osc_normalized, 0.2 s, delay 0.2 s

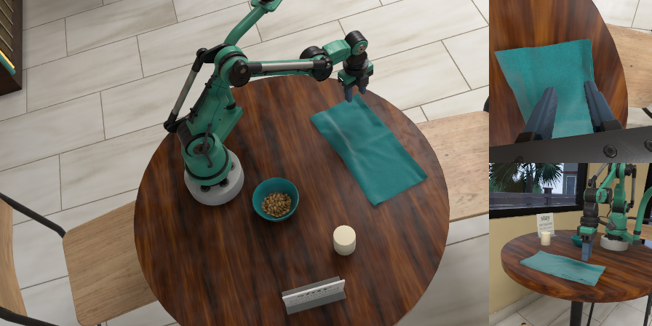R 222 332 827, 0 1 -100, 47 88 1, 30. Camera 560 -387 1866, -39 35 -85, 84 52 -17

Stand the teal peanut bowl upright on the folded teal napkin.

[0.000, -0.041, 0.031, 0.001, 0.000, -0.029, 0.22]
